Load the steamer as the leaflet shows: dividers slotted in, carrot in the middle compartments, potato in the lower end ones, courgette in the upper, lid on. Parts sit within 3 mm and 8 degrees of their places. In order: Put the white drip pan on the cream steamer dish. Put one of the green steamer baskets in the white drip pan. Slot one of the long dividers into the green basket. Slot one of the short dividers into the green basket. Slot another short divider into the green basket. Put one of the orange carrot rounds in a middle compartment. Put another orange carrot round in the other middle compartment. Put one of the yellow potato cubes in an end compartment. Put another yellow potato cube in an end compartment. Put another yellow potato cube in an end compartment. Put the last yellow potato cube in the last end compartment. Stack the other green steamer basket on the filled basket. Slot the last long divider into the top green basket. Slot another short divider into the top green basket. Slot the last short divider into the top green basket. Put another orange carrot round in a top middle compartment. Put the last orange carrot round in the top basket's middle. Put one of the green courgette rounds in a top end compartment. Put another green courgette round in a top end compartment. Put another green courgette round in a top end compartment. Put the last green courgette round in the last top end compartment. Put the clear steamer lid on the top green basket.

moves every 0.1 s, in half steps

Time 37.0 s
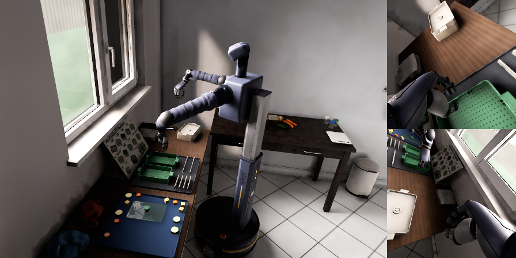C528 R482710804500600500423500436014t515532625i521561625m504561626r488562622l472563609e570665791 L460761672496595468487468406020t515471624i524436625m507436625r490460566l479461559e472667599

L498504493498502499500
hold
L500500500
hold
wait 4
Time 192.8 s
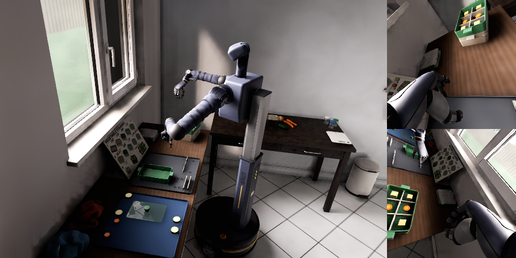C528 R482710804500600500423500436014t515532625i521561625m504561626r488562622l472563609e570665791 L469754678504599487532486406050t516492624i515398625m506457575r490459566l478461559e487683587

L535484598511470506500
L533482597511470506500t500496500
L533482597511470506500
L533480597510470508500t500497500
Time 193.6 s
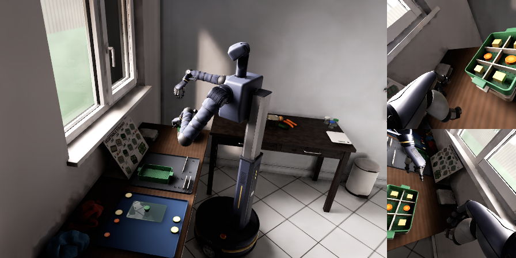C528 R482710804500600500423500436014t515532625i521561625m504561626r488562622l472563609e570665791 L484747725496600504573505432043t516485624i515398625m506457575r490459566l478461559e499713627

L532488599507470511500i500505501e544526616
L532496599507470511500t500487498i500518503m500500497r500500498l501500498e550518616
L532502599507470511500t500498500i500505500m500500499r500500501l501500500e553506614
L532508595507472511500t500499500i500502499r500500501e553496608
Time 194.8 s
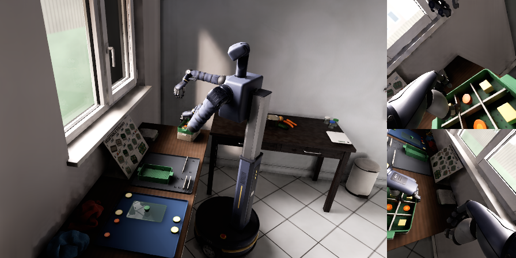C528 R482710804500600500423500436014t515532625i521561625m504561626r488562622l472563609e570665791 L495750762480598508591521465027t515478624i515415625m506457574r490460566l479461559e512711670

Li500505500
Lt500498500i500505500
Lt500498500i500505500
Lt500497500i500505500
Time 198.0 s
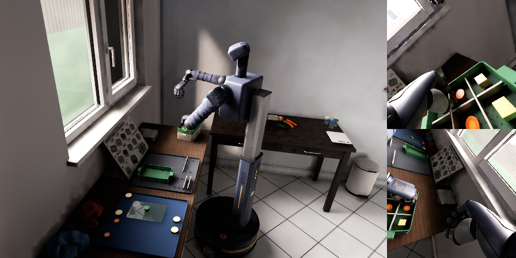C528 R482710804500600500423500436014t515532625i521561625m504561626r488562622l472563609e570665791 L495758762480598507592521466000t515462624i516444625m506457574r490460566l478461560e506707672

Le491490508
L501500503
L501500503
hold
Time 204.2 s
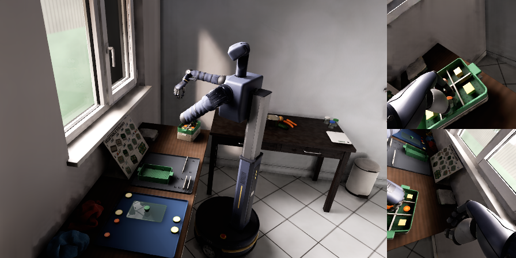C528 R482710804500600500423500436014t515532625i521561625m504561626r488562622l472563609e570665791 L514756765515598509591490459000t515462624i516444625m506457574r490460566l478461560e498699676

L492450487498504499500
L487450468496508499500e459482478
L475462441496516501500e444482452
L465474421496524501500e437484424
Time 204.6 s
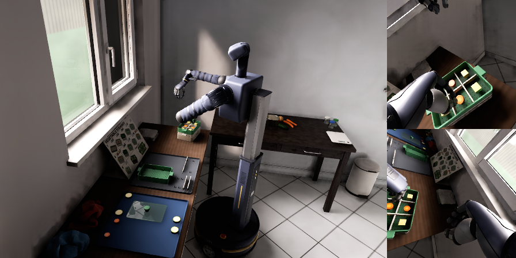C528 R482710804500600500423500436014t515532625i521561625m504561626r488562622l472563609e570665791 L510746758515599506588489453000t515462624i516444625m506457574r490460566l478461560e490695670

L461480409494526498500e439482412
L459480408494526498500e444478410
L460482411494526500500e449472407
L461484413494526500500e457468408
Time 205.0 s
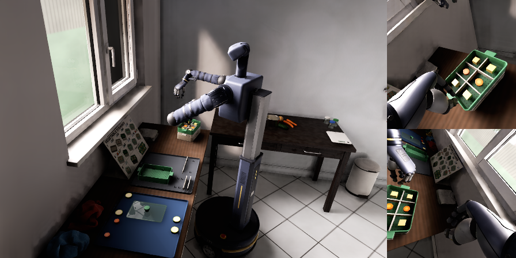C528 R482710804500600500423500436014t515532625i521561625m504561626r488562622l472563609e570665791 L502741738516599499577487437000t515462624i516444625m506457574r490460566l478461560e477691650

L463486414494524500500e463466408
L464486418494524500500
L471490436496520501500
L479492455497512501500
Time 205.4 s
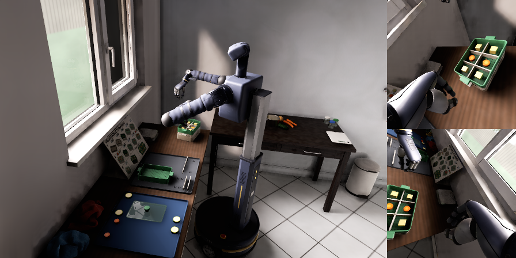C528 R482710804500600500423500436014t515532625i521561625m504561626r488562622l472563609e570665791 L494739721514599493565485425000t515462624i516444625m506457574r490460566l478461560e471683631

L490498478498506499500
L497500495
hold
hold
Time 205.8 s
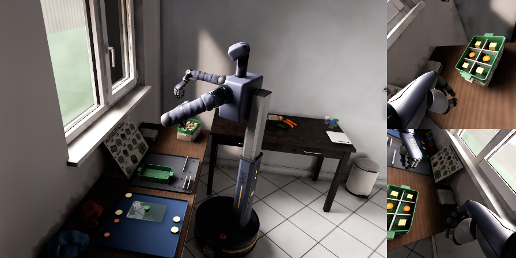C528 R482710804500600500423500436014t515532625i521561625m504561626r488562622l472563609e570665791 L493738718514599492563484424000t515462624i516444625m506457574r490460566l478461560e471682627

hold
Lt500505502i500492502m500500504
Lt500520503i501476503m499499519
Lt500537502i504463502m497472544
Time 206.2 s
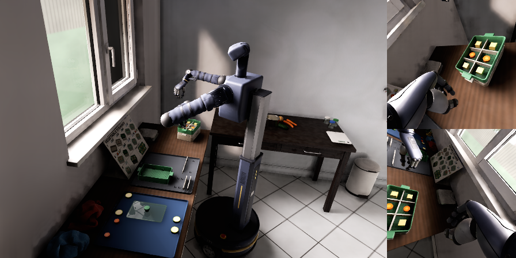C528 R482710804500600500423500436014t515532625i521561625m504561626r488562622l472563609e570665791 L493738718515599492563484424002t515465625i516440626m506457576r490460566l478461560e471682627

Lt500543498i504461498m499448546
Lt500533496i506471496m501445531
Li505485496m502461509
Lm502481500
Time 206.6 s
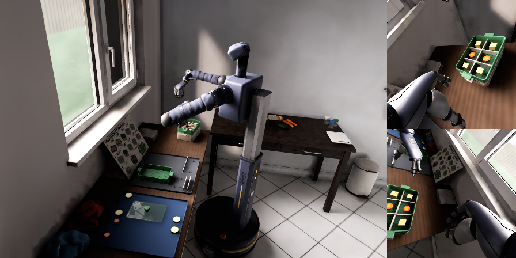C528 R482710804500600500423500436014t515532625i521561625m504561626r488562622l472563609e570665791 L493738718515599492563484424092t515509624i521397625m505406626r490460566l478461560e471682627

hold
L497500495498502499500t500496501i501503500m500504499
L485508470498510499500t500488502i500510500m500511500
L471516440496518499500t500484501m500512500
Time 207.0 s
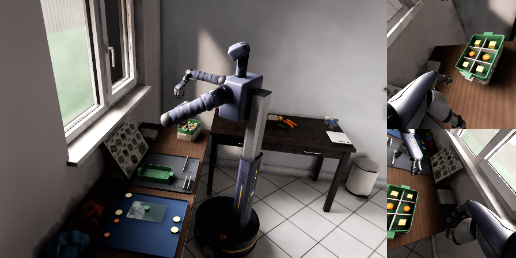C528 R482710805500600500423500436014t515532625i521561625m504561626r488562622l472563609e570665791 L491739715514598490560483422092t515508624i524402627m506400625r490460566l478461560e470681624

L463520416496524499500t500487500m500512500
L456522403496526499500t500490500i500507499m500512500e504450404
L458524399494528498500t500488500i500511500m500512500
L459522400494528498500t500486500i500512500m500512500
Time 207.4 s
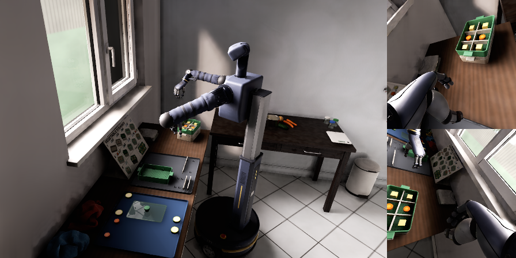C528 R482710804500600500423500436014t515532625i521561625m504561626r488562622l472563609e570665791 L483744695513598484544480412063t515492625i523413626m506415625r490460566l478461560e472671604

L459522402494528500500i500511500m500512500
L456522403494528500500t500490500i500512500m500512500
L456524403494528500500t500491500i500512500m500512500
L454526403494530500500t500491500i500513500m500512500
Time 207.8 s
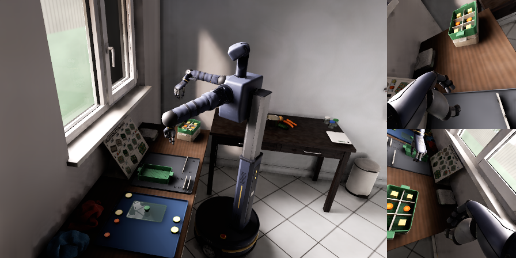C528 R482710804500600500423500436014t515532625i521561625m504561626r488562622l472563609e570665791 L473749673509597477524476406035t515479625i523428626m506430625r490460566l478461560e477662588

L454526403494530500500t500490500i500511500m500505500
L456526403493528502500t500494500i500506500m500505500
L459524402493530502500t500496500i500504500
L461522403493530502500t500498499i500503499m500502499
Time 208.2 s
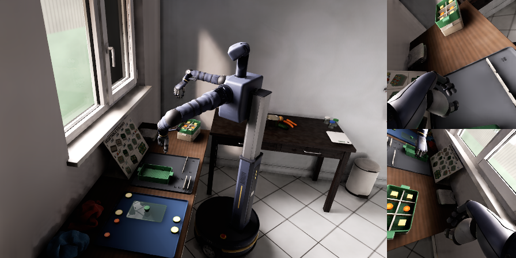C528 R482710804500600500423500436014t515532625i521561625m504561626r488562622l472563609e570665791 L463755651502596471503471404017t515470625i523438626m506438626r490460566l478461560e482656580

L460524405495528503500t501489497i499507498m500506498r500500498l501500498
L462528411495526503500t500496499i500502499m500502499r499500500l501500500
L473526436496520501500t501491498i500503499m500505499r500500498l500500498
L482520465497512501500t499504501i501496501m500497501r500500501l500500501
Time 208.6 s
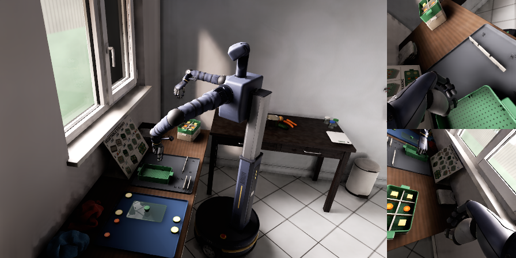C528 R482710804500600500423500436014t515532625i521561625m504561626r488562622l472563609e570665791 L455760632496595468487468406007t515463623i523442624m506442624r490460565l479461559e485654577

L492512485
L499504497500502500500t499506502
L500502500
hold
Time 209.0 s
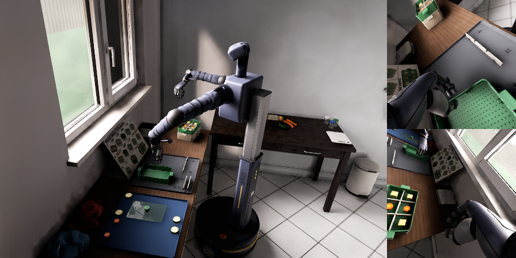C528 R482710804500600500423500436014t515532625i521561625m504561626r488562622l472563609e570665791 L454762630495595468484468407014t515468624i524439625m506439625r490460566l479461559e485655577

hold
hold
L501524504
L500546506
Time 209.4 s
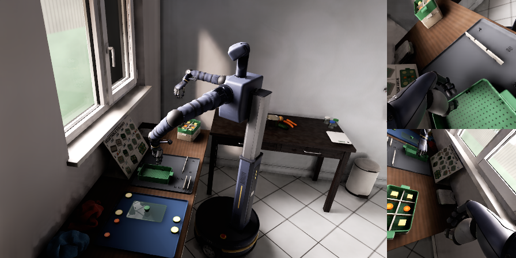C528 R482710804500600500423500436014t515532625i521561625m504561626r488562622l472563609e570665791 L454766631495595468484468407014t515468625i524439625m506439625r490460566l479461559e484656578

L499548504e484524524
L497538501
L498522499499500502500
hold
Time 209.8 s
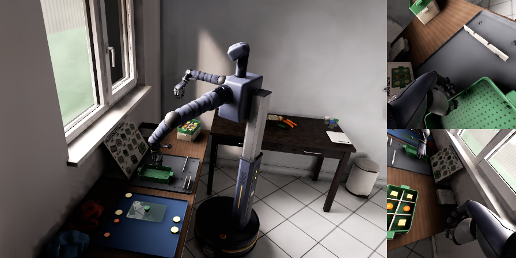C528 R482710804500600500423500436014t515532625i521561625m504561626r488562622l472563609e570665791 L454773631494594468484467407014t515468625i524439625m506439625r490460566l479461559e481660582

hold
hold
Lt500494500i500504500m500504500
hold
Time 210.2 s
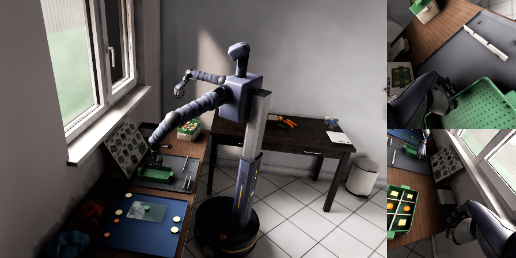C528 R482710804500600500423500436014t515532625i521561625m504561626r488562622l472563609e570665791 L454772631494594468484467407010t515466625i524441625m506440625r490460566l479461559e481660582

Lt500494500i500505500m500505500
Lt500494500i500505500m500505500
Lt500500499i500505500m500505500
L501500503i500505500m500505500
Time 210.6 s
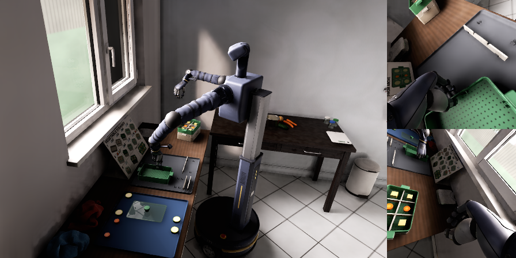C528 R482710804500600500423500436014t515532625i521561625m504561626r488562622l472563609e570665791 L454772631494594468484467407003t514463625i524445626m506445625r490460566l479461559e481660582

Lt501492498i499502499m500502499
L500500500t502479494i498506497m499505497r500500498l500500498
Lt504469488i497509495m499509494r500500497l501500497
Lt504468485i497513494m499511493
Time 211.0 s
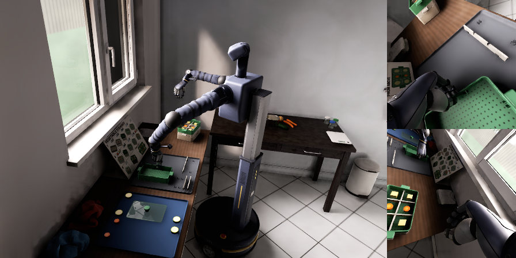C528 R482710804500600500423500436014t515532625i521561625m504561626r488562622l472563609e570665791 L454772631494594468484467407000t515460625i523446625m506446625r490460564l479461557e481660582

L500500500t504471486m499513493r500500497l501499497
Lr500500497
L500500500l500500498
Lr500500497l500500498
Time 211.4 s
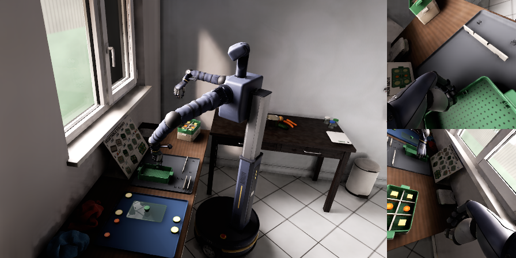C528 R482710804500600500423500436014t515532625i521561625m504561626r488562622l472563609e570665791 L454772631494595468484467407000t515459624i524446625m505446625r490460561l479460555e482660582

hold
Lr500499498l502502500
hold
hold
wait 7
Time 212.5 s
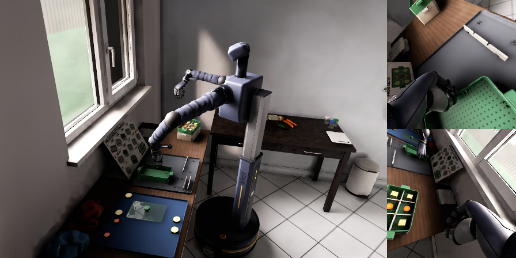C528 R482710804500600500423500436014t515532625i521561625m504561626r488562622l472563609e570665791 L454772631494595468484467407000t515459624i524446625m505446625r490459559l480462554e481660582

L502478507500498500500
L506456519500494500500
L513452551498486499500
L521460583498478499500
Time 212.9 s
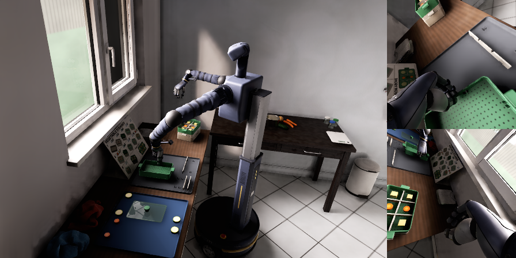C528 R482710804500600500423500436014t515532625i521561625m504561626r488562622l472563609e570665791 L456766636496595468489468406000t515459624i524446625m505446625r490459559l480462554e482658581

L523466601498474499500
L524468605498472499500
L525470603497470501500
L525470601497470501500
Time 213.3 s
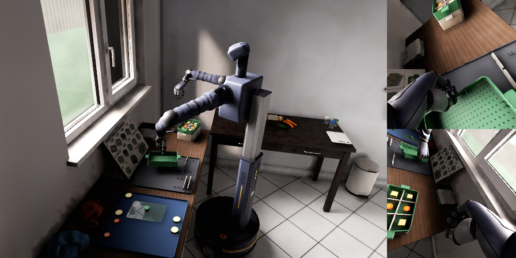C528 R482710804500600500423500436014t515532625i521561625m504561626r488562622l472563609e570665791 L461759659503594467509466406000t515459624i524446625m505446625r490459559l480462554e477661588

L523468601500470500500e471518556
L523468601500470500500
L523470602498470499500
L523472601498470499500
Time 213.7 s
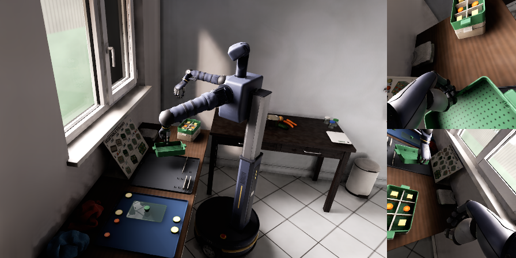C528 R482710804500600500423500436014t515532625i521561625m504561626r488562622l472563609e570665791 L466752681510594468530466411000t515459624i524446625m505446625r490459559l480462554e471666601

L525472601498472499500
L526472599498472499500
L527470597500470500500e486516588
L527466597500470500500e489510591
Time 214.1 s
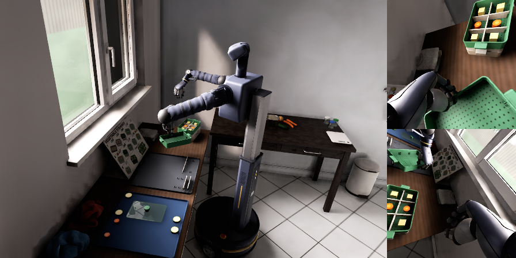C528 R482710804500600500423500436014t515532625i521561625m504561626r488562622l472563609e570665791 L472746703517594471549466420000t515459624i524446625m505446625r490459559l480462554e467672619

L528470600498472499500e494514599
L529476602498472499500e502516602
L529480604500472500500e510512604
L527482604500470500500e516508604
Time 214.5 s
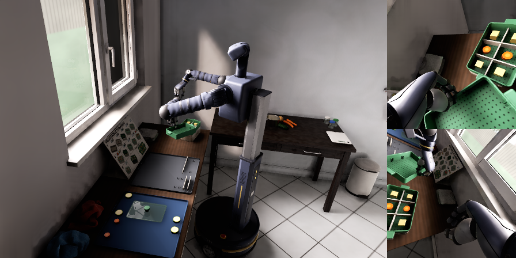C528 R482710804500600500423500436014t515532625i521561625m504561626r488562622l472563609e570665791 L478741726524594475565465432000t515459624i524446625m505446625r490459559l480462554e467675642

L525486601500470500500e524508605
L525490601498472499500e533506604
L525494601498472499500e542504602
L525498601500470500500e550500603
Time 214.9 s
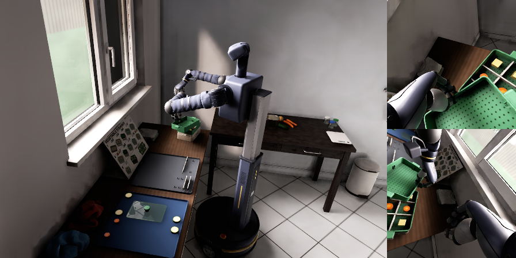C528 R482710804500600500423500436014t515532625i521561625m504561626r488562622l472563609e570665791 L483739749529593480578464449000t515459624i524446625m505446625r490459559l480462554e475676666

L524498599500470500500e558496599
L522498592500474500500e562492592
L517506564502482501500
L509510537502490501500
